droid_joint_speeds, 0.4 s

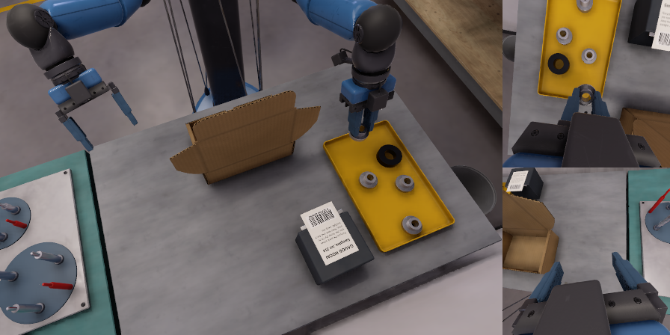R joints 28 -12 131 31 -92 -44, 437 -276 171, 58 27 -76, 42 -91 0, 94. L joints 7 4 113 -1 -99 3, 508 267 120, 30 5 -95, 17 -99 0, 26. Torso joints 765. Base. Camera 829 -23 724, -41 4 -91, 19 98 -4

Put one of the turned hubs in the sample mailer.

[0.01, 0.00, 0.01, 0.00, 0.00, 0.00, 0.00, -0.02, -0.10, 0.15, -0.01, -0.04, 0.01, 0.99, 0.000, 0.000, 0.000, 0.000]
